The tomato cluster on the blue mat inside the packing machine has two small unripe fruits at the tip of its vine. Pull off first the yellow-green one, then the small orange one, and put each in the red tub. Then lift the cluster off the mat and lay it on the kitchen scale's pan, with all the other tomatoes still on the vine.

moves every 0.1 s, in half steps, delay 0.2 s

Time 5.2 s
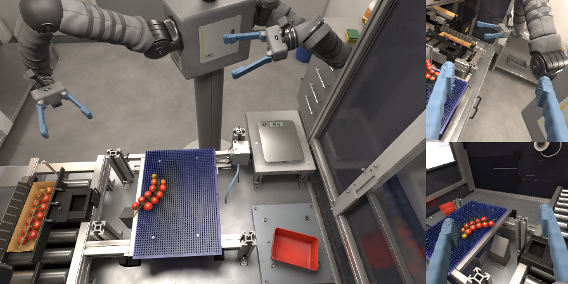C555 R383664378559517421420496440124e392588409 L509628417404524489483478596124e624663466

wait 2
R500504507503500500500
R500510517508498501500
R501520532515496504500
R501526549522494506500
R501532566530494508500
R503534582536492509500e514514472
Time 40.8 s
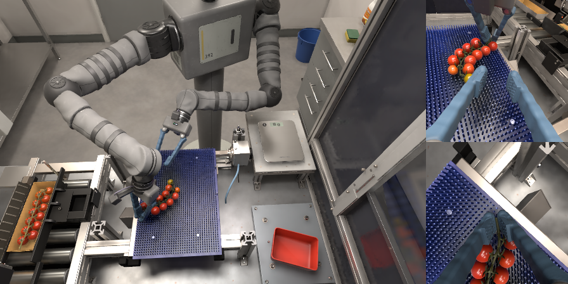C555 R437719323480594472419500559003e385640391 L452706365464540416408500539031e555691440

L528526450511482495500
L519528461508488497500
L511526475506492498500
L505528484
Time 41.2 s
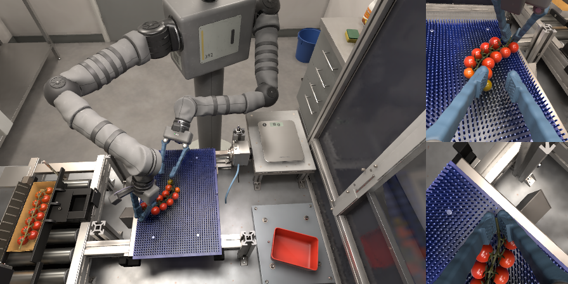C555 R437719323480594472419500559003e385640391 L457711356475547415404500528027e551690439

L501528492
L499526496
L498520497
L499512498
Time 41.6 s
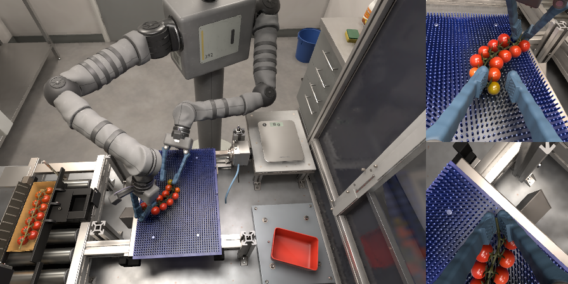C555 R437719323480594472419500559003e385640391 L458716353477549416403500526027e550690440

hold
hold
L500500500500500500485
hold
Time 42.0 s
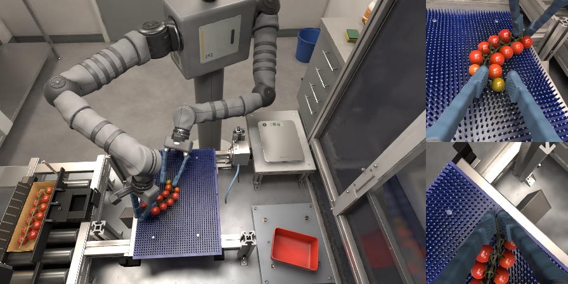C555 R437719323480594472419500559003e385640391 L458718353477549416403500526027e550691440

hold
hold
hold
hold
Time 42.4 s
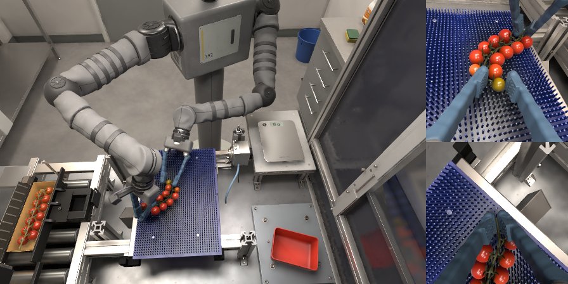C555 R437719323480594472419500559003e385640391 L458718353477549416403500526024e550691440

hold
L500502500500500500493
L500502500500500500504
hold
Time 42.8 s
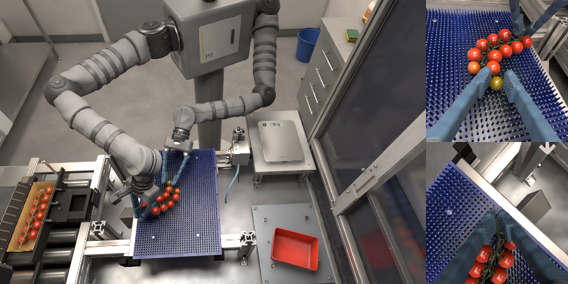C555 R437719323480594472419500559003e385640391 L458718353477549416403500526018e550691440

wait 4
L501500502
L504498505
L505498506
L506496508
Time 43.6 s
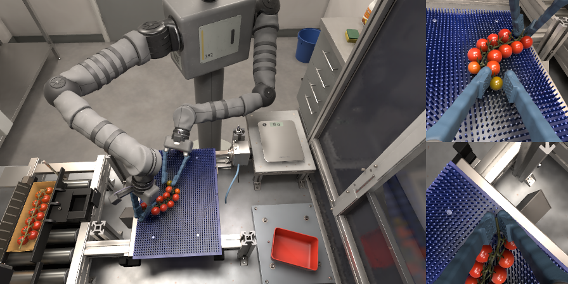C555 R437719323480594472419500559003e385640391 L458718353477549416403500526018e550691440

L506496508
L506494508
L506496508
L504496509
